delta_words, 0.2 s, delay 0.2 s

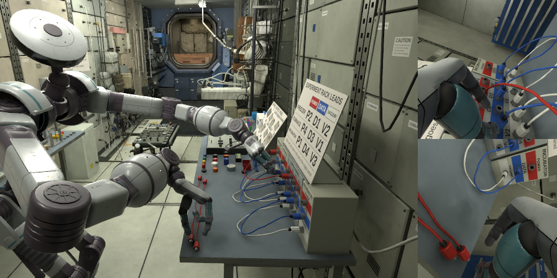R -45 584 800, -1 76 -65, 100 1 -1, 19, tips 21 31 153, 23 85 155, 9 55 93. L 255 503 1083, 63 71 -32, 2 40 92, 14, tips 21 -33 153, 23 -82 155, 9 -54 92. Base. Camera 653, 0 32 95, 100 1 0

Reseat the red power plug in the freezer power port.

R right 0 close 1t500500500i500500500m500500500 L right 27 down 34 near 16 cw 1 open 1t500500500i500500500m500500500 B500500500
